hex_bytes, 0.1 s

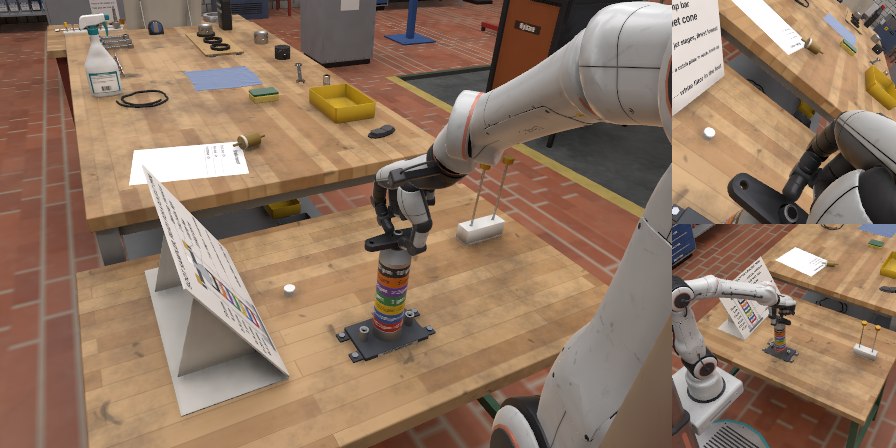R 121 497 710, 3 100 0, -44 1 90, 15, tips 24 40 154, 25 90 156, 9 64 89, -15 61 80, -31 60 72. Base. Camera 725, 2 55 84, 100 -3 0

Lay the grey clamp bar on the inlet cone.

8037FB813800800800FFF800800800800800800800800800800800800800800800800800800
